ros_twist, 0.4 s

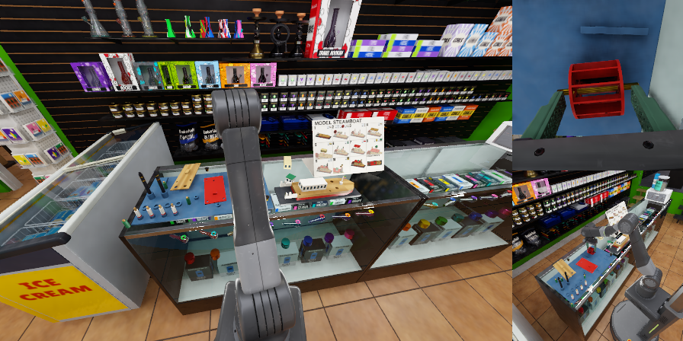R 626 117 69, 0 0 -100, 94 33 0, 72. Head 4 36. Camera -80 7 579, 81 6 -59, 7 -100 0

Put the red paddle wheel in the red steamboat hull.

twist: {linear: {x: 0.000, y: 0.000, z: -0.006}, angular: {x: 0.02, y: 0.00, z: 0.00}}
gripper: {position: 0.043}
head: {pan: 0.00, tilt: 0.00}
